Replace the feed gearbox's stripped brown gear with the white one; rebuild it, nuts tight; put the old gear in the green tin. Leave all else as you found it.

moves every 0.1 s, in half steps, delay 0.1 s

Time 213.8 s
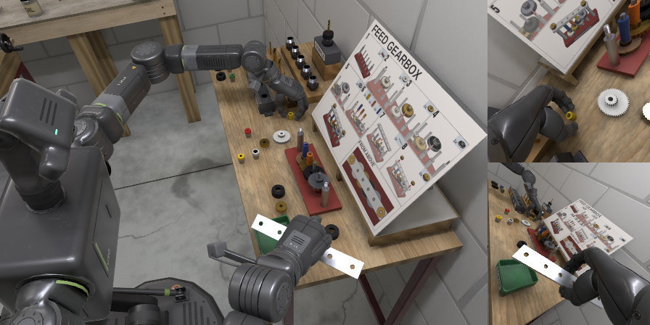C548 R519661339518593532551463578026t515525624i523566626m507567625r490543556l478542551e467640234 L524690467499600499402499521025t514473624i524433626m506433625r490459560l478460555e422643482

Lr500502503l501501504
Lr500500502
L498496498l500500501
Rt504525492i498487496m499490496 L498488498
L498480498
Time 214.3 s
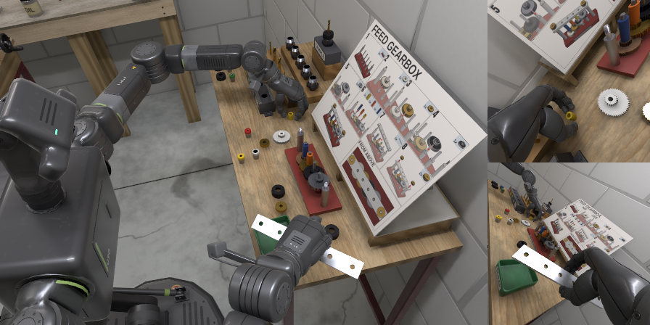C548 R519661339518593532551463578026t515525624i523566626m507567625r490543556l478542551e467640234 L524690467499600499402499521026t514474624i524432626m506433625r490460566l479461560e422643482

L498478498
L498480498
L498474498
L500464498
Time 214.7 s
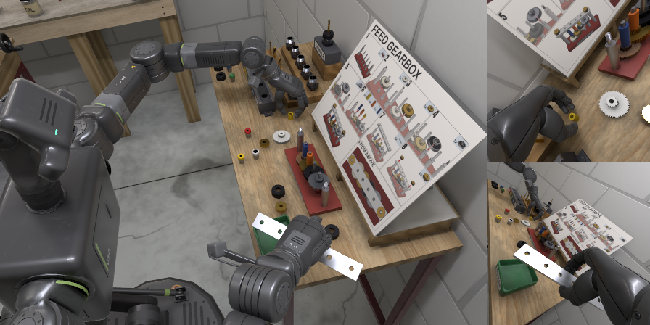C548 R519661339518593532551463578027t516525624i523566626m507567625r490543556l478542551e467640234 L524687467499600499402499521026t514474624i524432626m506433625r490460566l479461560e422642482

L498450498
L496438498
L496424498
L496416496500502500500
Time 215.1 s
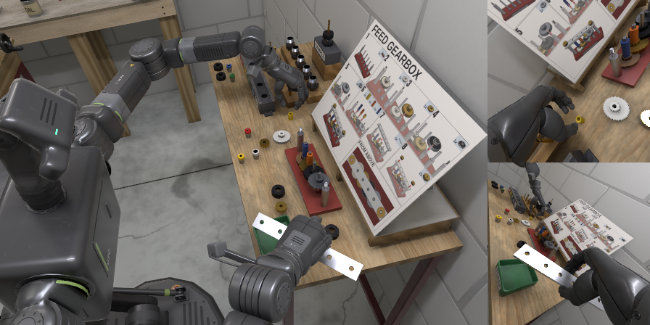C548 R519661339518593532551463578027t516525624i523566626m507567625r490543556l478542551e467640234 L524677467499600499402499521026t514474624i524432626m506433625r490460566l479461560e422639482

L498418480500504500500e515468491
L505430459500506500500
L509456439502506500500
L510482421502508500500
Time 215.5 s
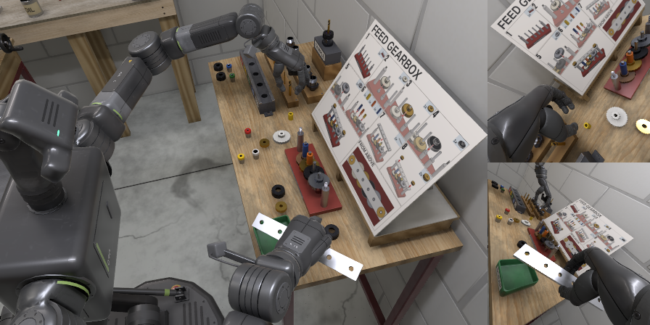C548 R519661339518593532551463578027t516525624i523566626m507567625r490543556l478542551e468641235 L523663464499600499403499522026t514474624i524432626m506433625r490460566l479461560e425634480

L507498413500508500500
L507500413498506500500
L507500415500506500500e529488482
L509500413500506500500e534484477
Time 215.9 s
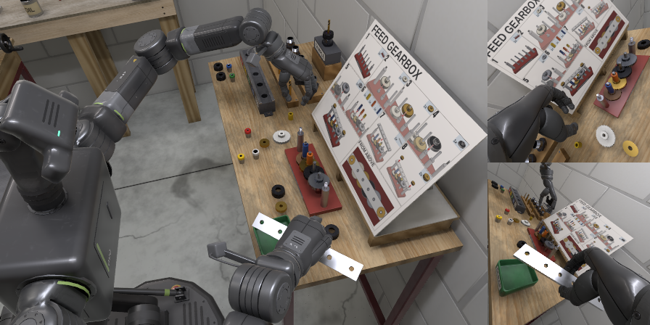C548 R519661339518593532551463578027t516525624i523566626m507567625r490543556l478542551e468641235 L526659446499600499404499528026t514474624i524432626m506433625r490460566l479461560e431632477

L509498411500506500500e536486475
L507500413500506500500e536490475
L509494413500508498500
L509496415500508500500
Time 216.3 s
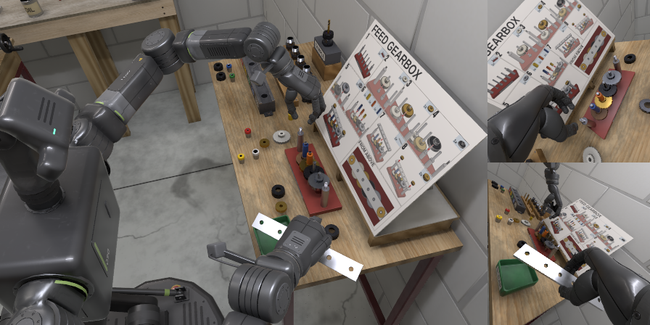C548 R519661339518593532551463578027t516525624i523566626m507567625r490543556l478542551e467640234 L529660427499600500405499532026t514474624i524432626m506433625r490460566l479461560e438629472

Rt502525492i499487496 L506504421
L501516436498504500500
L499524460
L499530482
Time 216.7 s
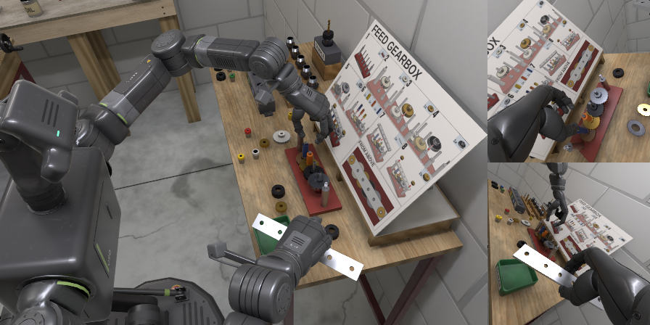C548 R519661339518593532551463578026t516525624i523566626m507567625r490543556l478542551e467640234 L531660412498600500407498536026t514474624i524432626m506433625r490460566l479461560e446628467

L498528498e500508502
L496520502e498502502
L498506502
L498500500
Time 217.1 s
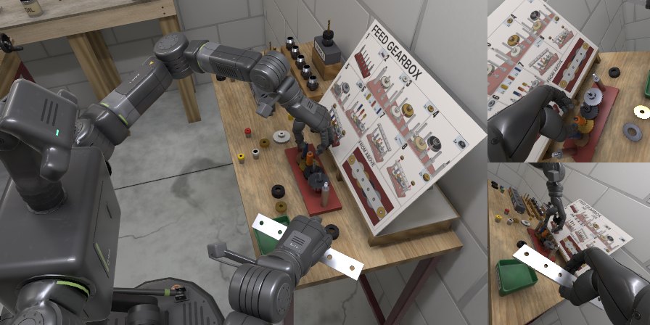C548 R519661339518593532551463578026t516525624i524566626m507567625r490543556l478542551e467640234 L531667408498600499407499537026t514474624i524432626m506433625r490460566l479461560e446629467

L498498500
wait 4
L498498502
hold
hold
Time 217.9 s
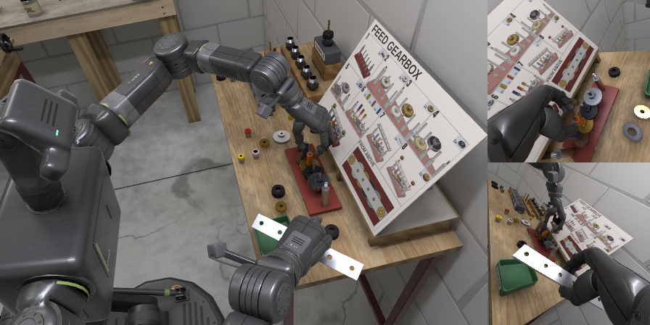C548 R519661339518593532551463578026t516525624i524566626m507567625r490543556l478542551e467640234 L531667409499600499407499537026t514474624i524432626m506433625r490460566l479461560e446629467

hold
L496504500
L496510500
L496516500
L496520500
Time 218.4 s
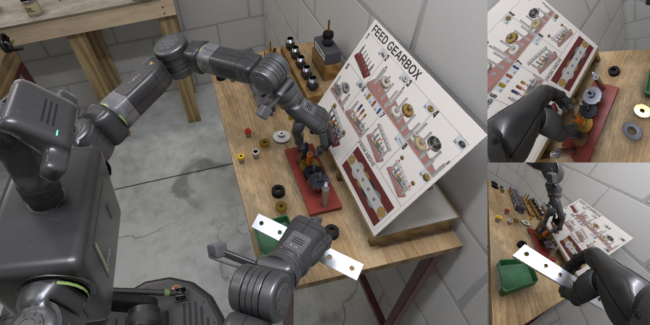C548 R519661339518593532551463578026t516525624i524566626m507567625r490543556l478542551e467640234 L531669409498600499407499537026t514474624i524432626m506433625r490460566l479461560e446630467

L496522500
L496520500
L494516500
L494510500
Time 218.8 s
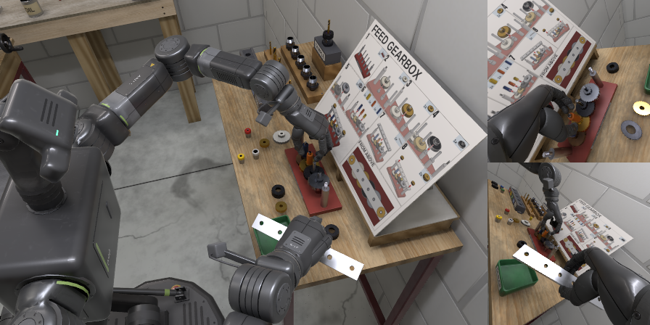C548 R519661339518593532551463578026t516525624i524566626m507567625r490543556l478542551e467640234 L531673409498600499407499537026t514474624i524432626m506433625r490460566l479461560e446632468

L496504500
hold
hold
hold
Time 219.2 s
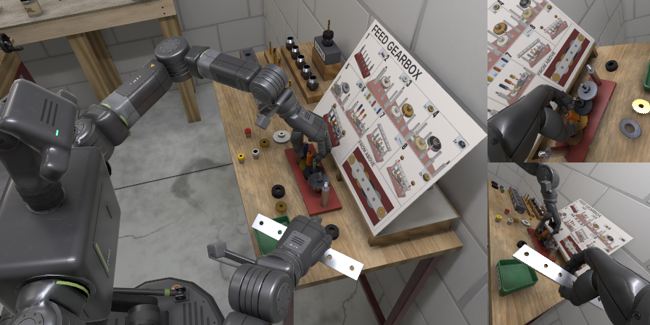C548 R519661339518593532551463578026t516525624i524566626m507567625r490543556l478542551e467640234 L530675409499600499407499537026t514474624i524432626m506433625r490460566l479461560e445633468

Lt501495500i499507499m500504500
hold
Lt500495500i500506500m500505500
Lt500496500i500504500m500505500
Lt500496500i500505500m500505500
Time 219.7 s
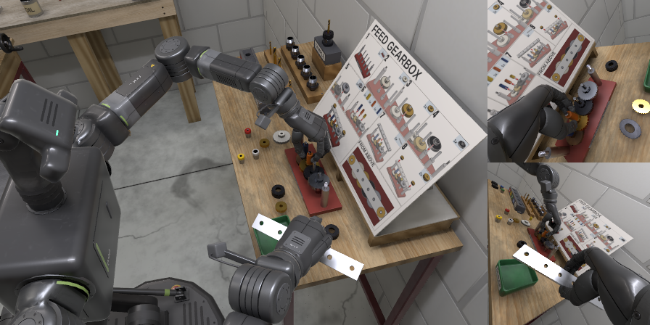C548 R519661339518593532551463578026t516525624i524566626m507567625r490543556l478542551e467640234 L530675409499600499407499537015t515468624i524439625m506438625r490460566l479461560e445633468

Lt500496500i500505500m500505500
Lt500496500i500500499m500499500
Lt500499499i500502499m500501499
Lt500495498i499504499m500504498r500500499l500500499
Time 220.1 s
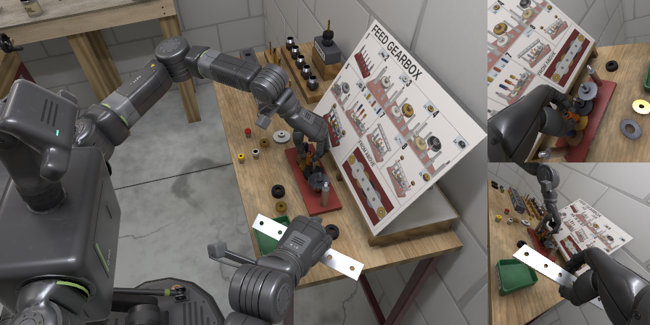C548 R520661339518593532551463578026t516525624i524566626m507567625r490543556l478542551e467640234 L531675409499600499407499537010t515465625i524442626m506440626r490460566l479461560e445633468

Lt501491497i499507499m500507498r500500497l500500497
Lm500506498l501500497
Lr500500497
Lr500500497l501499497
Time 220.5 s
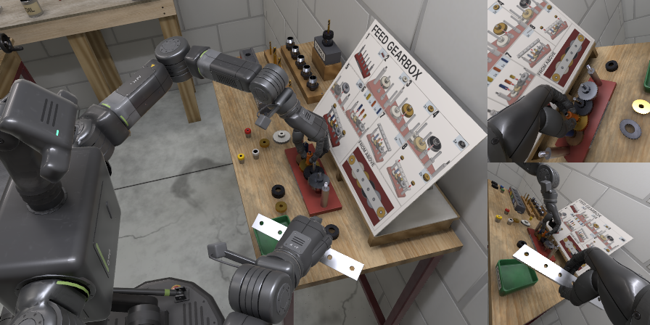C548 R520661339518593532551463578026t516525624i524566626m507567625r490543556l478542551e467640234 L531675409499600499407499537007t515464624i524443626m506441625r490460563l479461557e445633468

Li498505498
Lr500500497l500500498
Lr500499497l500500498
Lt501495498i499504498m500503498l500500498
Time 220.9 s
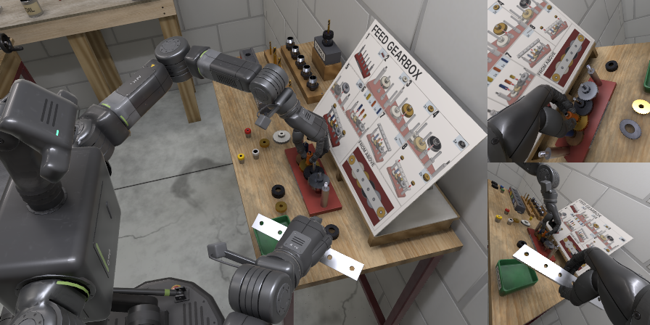C548 R519661339518593532551463578026t516525624i524566626m507567625r490543556l478542551e467640234 L531675409499600499407499537007t515464624i524443626m506441625r490460560l479460554e445633468

Lr500499498l500499498
Lr500499499l500499499
Rt501525492i499488497m499490496 L498496500m500504499
L498492500
L498486500
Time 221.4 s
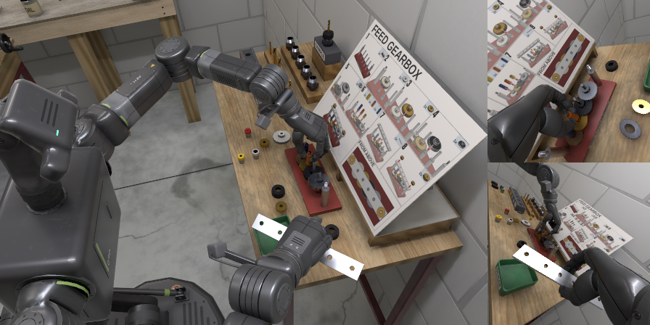C548 R520661339518593532551463578026t515525624i524566626m507567625r490543556l478542551e467640234 L531675409498600499407499537008t515464624i524442625m506441625r490458557l479459552e445633468

L498482500
L498480500
L498480500
L498478500
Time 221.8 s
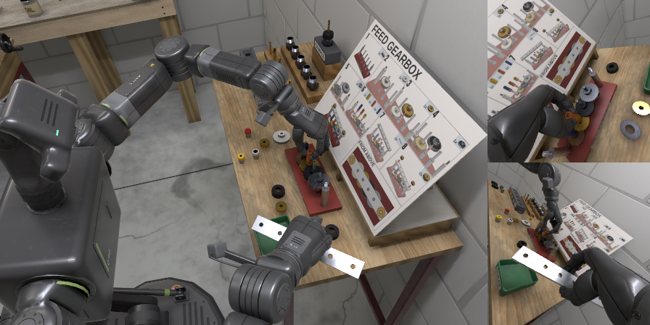C548 R519661339518593532551463578026t514525624i524566626m506567625r490543556l478542551e467640234 L531672409499600499407499537008t515465624i524443625m506441625r490458557l479459552e445632468

Rt504525492i498488496 L496476500
L496476500
L496478500
L498476500
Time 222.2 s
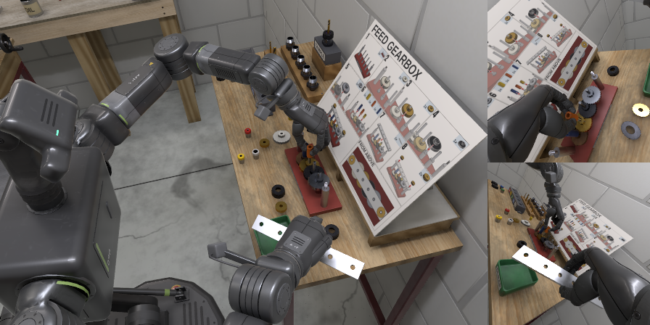C548 R520661339518593532551463578026t515525624i524566626m506567625r490543556l478542551e467640234 L531668409499600499407499537008t515465624i524443625m506441625r490458557l479459552e445631468

L498476502
L498478500t502493498
L498482500
L498480500e500486496
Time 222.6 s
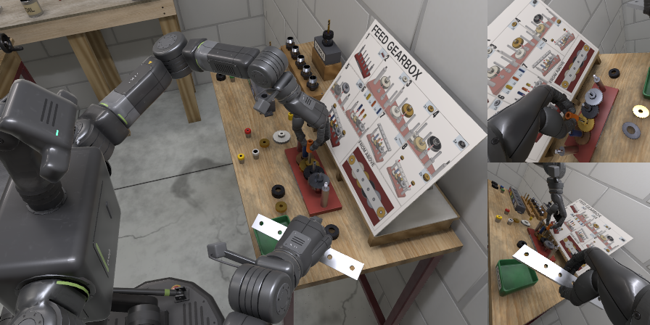C548 R519661339518593532551463578027t515525624i524566626m506567625r490543556l478542551e467640234 L531664409499600499407499537008t515465624i524443625m506441625r490458557l479459552e446629467

L496472504
L491470519
L483480539500498500500
L479488558
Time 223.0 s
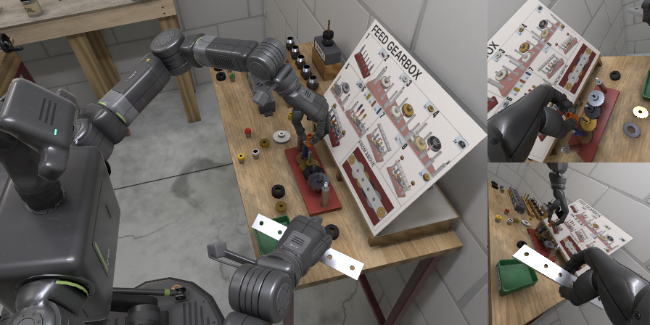C548 R519661339518593532551463578027t515525624i524566626m506567625r490543556l478542551e467640234 L530659410499600499407499537008t516465624i524443625m506441625r490458557l479459552e445627467

L476496570500498500500
L472502574500496500500
L470504577500496500500e454510532
L470502575502496500500
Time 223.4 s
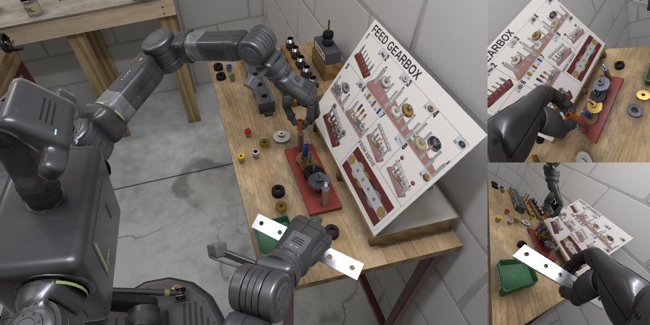C548 R519661339518593532551463578027t515525624i524566626m506567625r490543556l478542551e467640234 L525658424499600499406499535008t516465624i524443625m506441625r490458557l479459552e436629474

L472502574502496500500
L472504574500496500500
L472500576500496500500
L472500574500496500500
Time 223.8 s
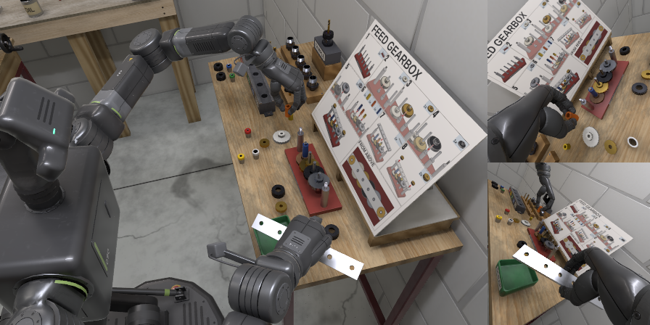C548 R519661339518593532551463578027t515525624i524566626m506567625r490543556l478542551e467640234 L519659438499600500405499532008t516465624i524443625m506441625r490458557l479459552e426632480

L474502576
L476514570500498502500t500493498i500503499r500499499l500499500
L479532558
L483552541500498500500
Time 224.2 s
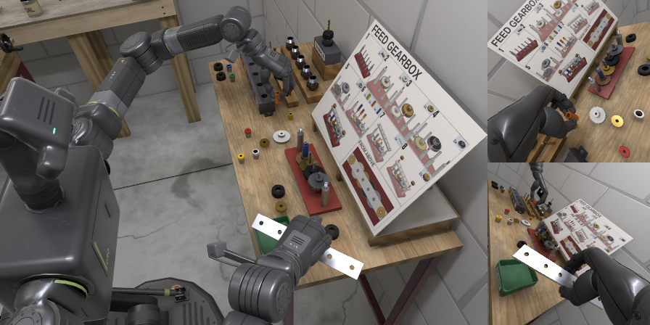C548 R519661339518593532551463578027t515525624i524566626m506567625r490543556l478542551e467640234 L513661456499600499405499530008t515465624i524443625m506441625r490458557l478459552e417636483

L491566519
L494570502m500504498e484514505
L496566496e488510505
L498554496
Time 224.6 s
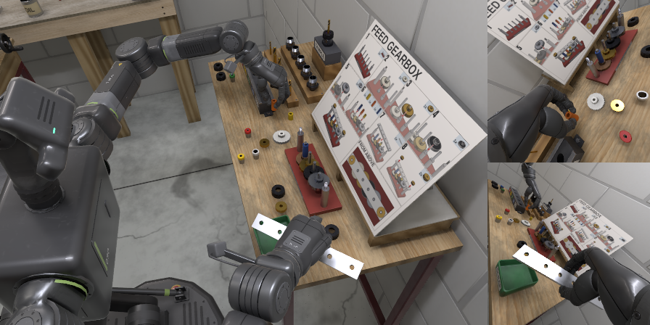C548 R519661339518593532551463578027t515525624i524566626m506567625r490543556l478542551e467640234 L511675462498600499404499529007t515464624i524443625m506441625r490457557l478458552e412640485

L500544498t501493498l500500499
L500526498i499504499
L496520498
L498508498t501492498
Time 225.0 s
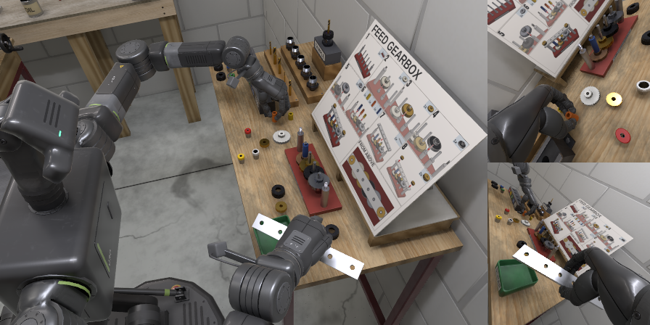C548 R520661339518593532551463578027t515525624i524566626m506567625r490543556l478542551e468641235 L511685462498600499404499529007t515465624i524443625m506442625r490457557l478458551e411642485

hold
Lr500500499
Lm499505498
hold
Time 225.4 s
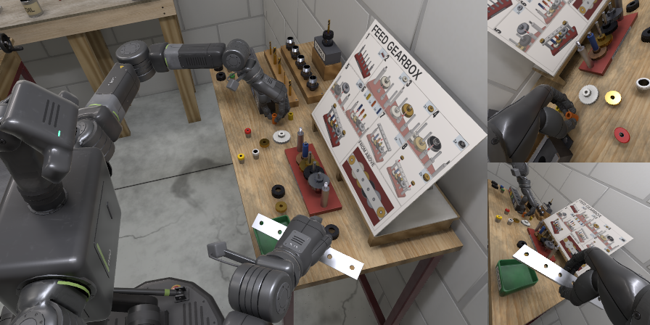C548 R519661339518593532551463578027t515525624i524566626m506567625r490543556l478542551e468641234 L511686462499600499404499529007t515464624i524443625m506441625r490457556l478458551e411642485

Lt502491498
hold
L498496496
hold
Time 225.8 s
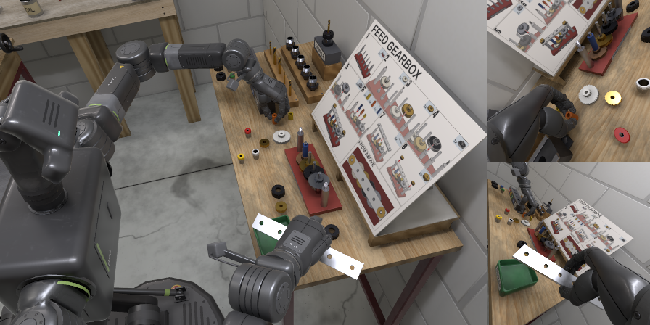C548 R519661339518593532551463578027t515525624i524566626m506567625r490543556l478542551e468641235 L511686462499600499404499529007t516464624i524443625m505442625r490457556l478458551e411642485

Lt500495498i499503499m501503499
Lr500500501l501500501
hold
hold
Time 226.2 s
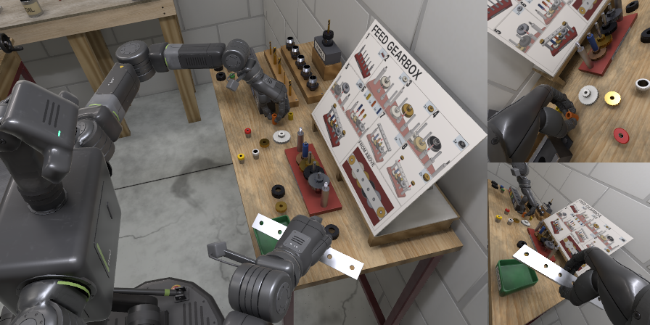C548 R519661339518593532551463578027t515525624i524566626m506567625r490543556l478542551e468641235 L510686461499600499404499529007t516465624i524443625m506442625r490457556l478458551e411642485

L498500498
hold
L498502498t501493498i499504499
hold
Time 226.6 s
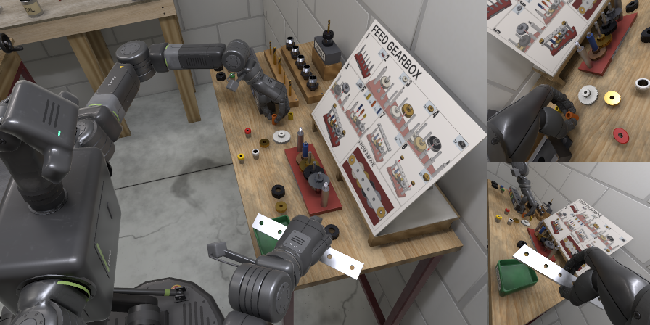C548 R519661339518593532551463578027t515525624i524566626m506567625r490543556l478542551e468641235 L510686461499600499404499529007t516465624i524443625m506442625r490457557l479458552e411642485

L498500498
hold
L498500500
L500500500t501492498m499504498r499500499l500500499
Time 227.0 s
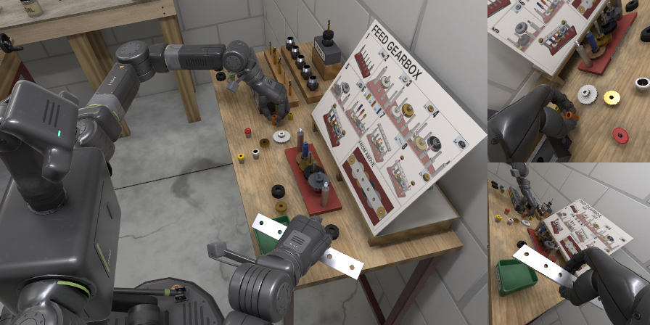C548 R519661339518593532551463578027t515525624i524566626m506567625r490543556l478542551e468641235 L510687461499600499404499529007t516465624i524443626m506442625r490457557l479458552e411642485

L500500498
L498500498
L498502498
hold
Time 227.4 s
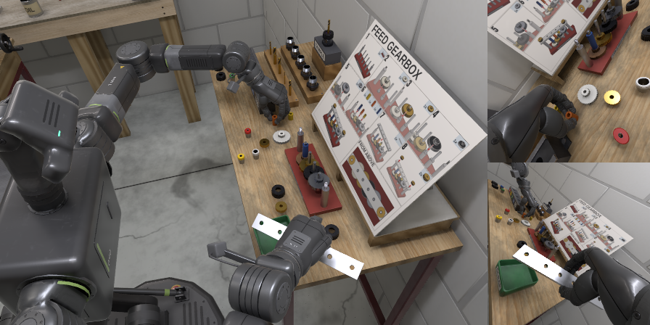C548 R519661339518593532551463578027t515525624i524566626m506567625r490543556l478542551e468641235 L511688461499600499404499529007t516464624i524443626m506442625r489457556l478458551e411643485

L498496498i499505498
Lt500491497
hold
hold
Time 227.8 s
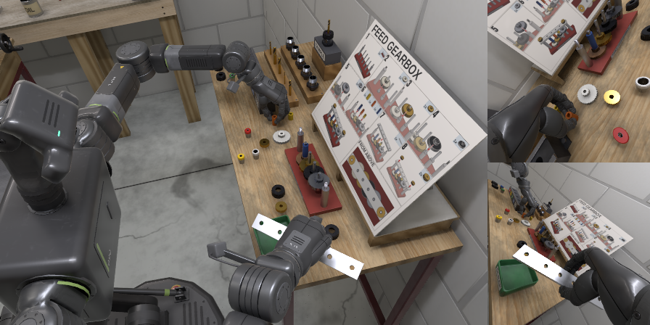C548 R519661339518593532551463578027t515525624i524566626m506567625r490543556l478542551e468641235 L510688462498600499404499529007t515464624i524443625m506442625r489457556l478458551e411643485

hold
hold
Lt501493498i499504499
Lt500497499i499502499m500501499
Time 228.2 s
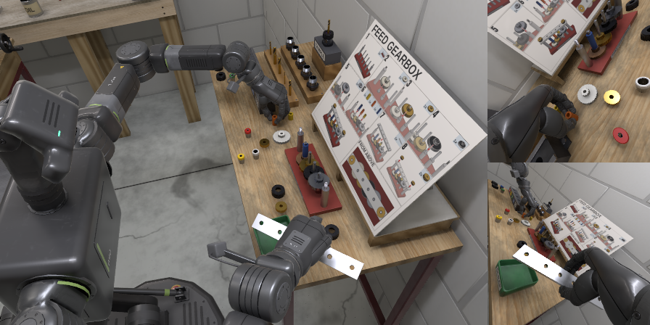C548 R519661339518593532551463578027t515525624i524566626m506567625r490543556l478542551e468641235 L510688461499600499404499529006t515464624i524443625m506442625r489457556l478458551e411643485

Lt500501500i500499500m500499500
Lt500501500m500499500
Lt500502500i500498500m500498500
L498498498t500502500i500498500m500498500
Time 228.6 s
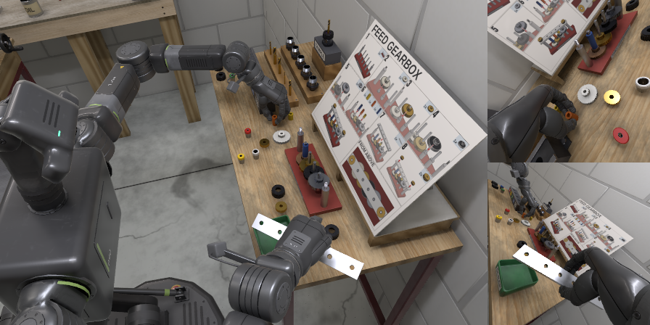C548 R519661339518593532551463578027t515525624i524566626m506567625r490543556l478542551e468641235 L510688461499600499404499529010t515466624i524442625m505440625r489457556l478458551e411643485

Lt500504500i500495500m500496500
Lt500506500i500492500m500494500r501502503l500501501
Lt500506500r500502506l501502505
Lm501497500l500501504
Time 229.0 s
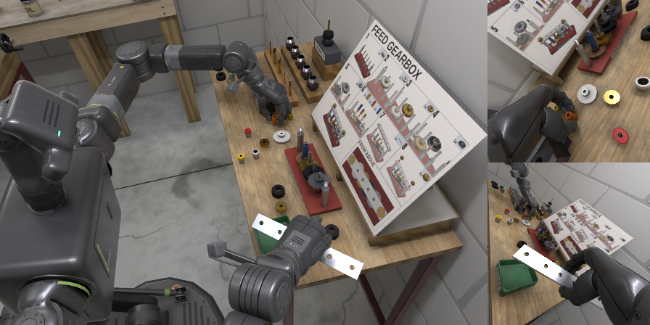C548 R519661339518593532551463578027t515525624i524566626m506567625r490543556l478542551e468641235 L510688461499600499404499529021t515471624i524435625m506435625r490459558l478459551e411643485

Lr500500502l501501506
L498496500r500500502
L498494498l501501504
L498488498r500500502l500500502
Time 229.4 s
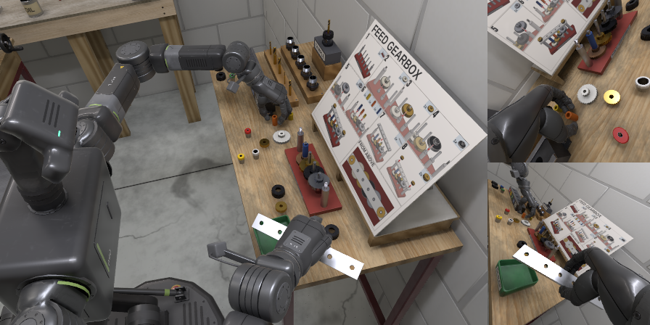C548 R519661339518593532551463578027t515525624i524566626m506567625r490543556l478542551e468641235 L510688462498600499404499529026t514473624i524433625m506433625r490460563l479461558e411643485

L498480498r500500502
L498478500r500500502
L498478498r500500502
L498472498
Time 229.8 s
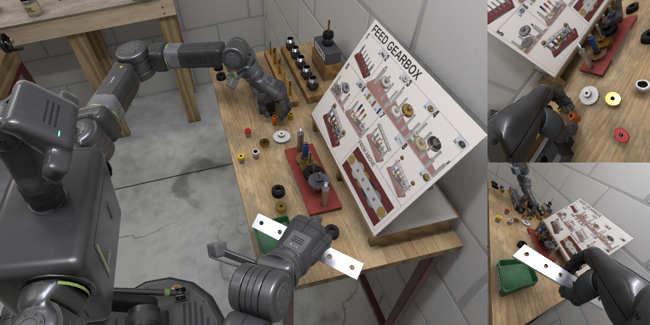C548 R519661339518593532551463578027t515525624i524566626m506567625r490543556l478542551e468641235 L510685462499600499404499529026t514474624i524433625m506433625r490460565l479461560e411642485

L498460498
L498442498
L498426498
L499418492
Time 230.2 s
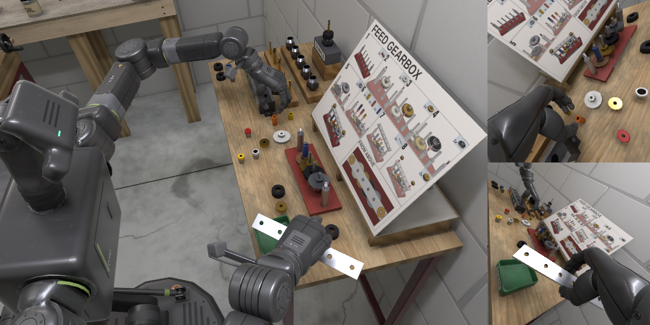C548 R519661339518593532551463578027t515525624i524566626m506567625r490543556l478542551e468641235 L510675462499600499404499529026t514474624i524433625m506433625r490460566l479461560e411641485

L503414484502502500500
L513432459502504500500e531470489
L523460434500504500500e541472485
L528484420500504500500e547480482
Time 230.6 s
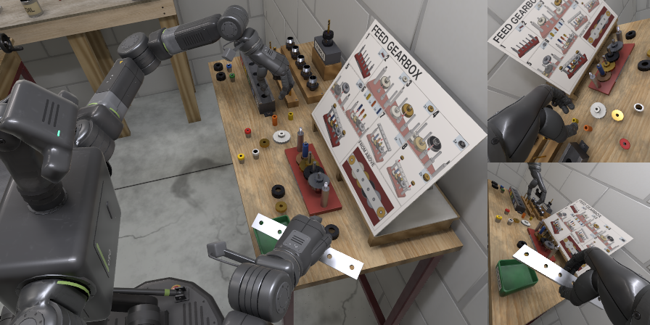C548 R519661339518593532551463578027t515525624i524566626m506567625r490543556l478542551e468641235 L512660456499600500405499531026t514474624i524433625m506433625r490460566l479461560e416636483

L529494415500504500500e549484480
L529498415500504500500
L528498418500504500500
L528500418500504498500
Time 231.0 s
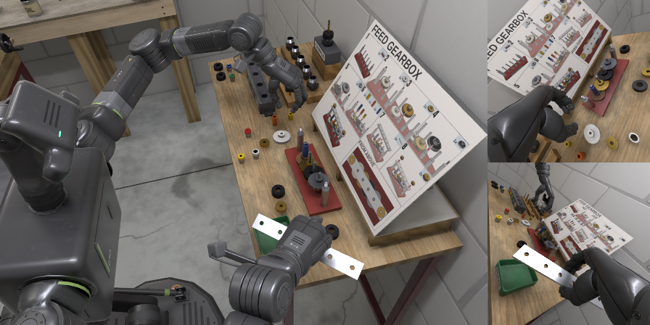C548 R520661339518593532551463578027t515525624i524566626m506567625r490543556l478542551e468641235 L519659441498600500406499533026t514474624i524433625m506433625r490460566l479461560e426632479

L530498417500504498500
L528504422e550486468
L524512430500502500500e544488468
L516526455e528498480
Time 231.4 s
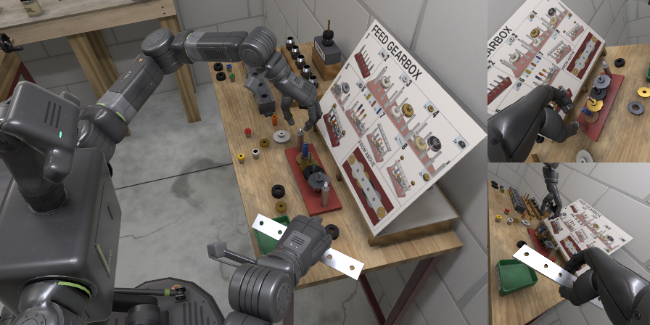C548 R519661339518593532551463578027t515525624i524566626m506567625r490543556l478542551e468641235 L526660422499600500407499536026t514474624i524433625m506433625r490460566l479461560e437629473

L508534479
L500532496
L496524500
L498510500
